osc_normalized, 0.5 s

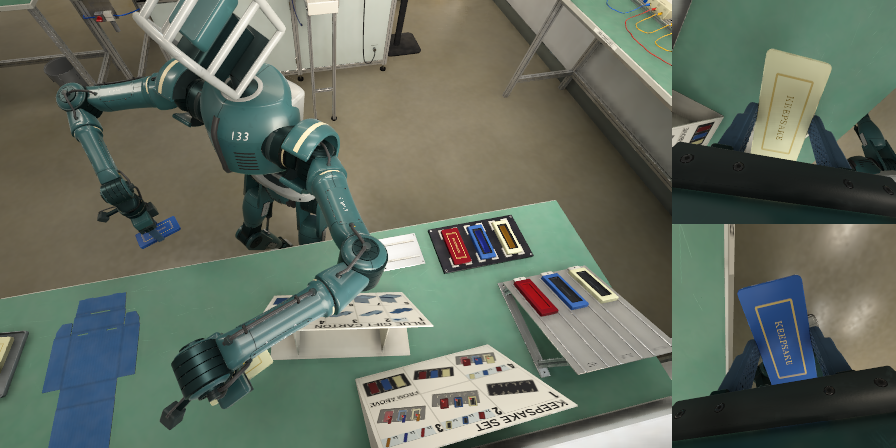R 386 -203 88, 5 5 -100, -35 -94 -6, 60. L 515 367 327, 1 -7 -100, -34 -94 6, 60. Base. Camera 429 542 990, -39 -26 -88, -56 83 1

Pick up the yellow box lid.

[0.000, 0.000, 0.000, 0.000, 0.000, 0.000, 0.11, 0.000, 0.000, 0.000, 0.000, 0.000, 0.000, 0.11, -0.347, 0.474, 0.348]
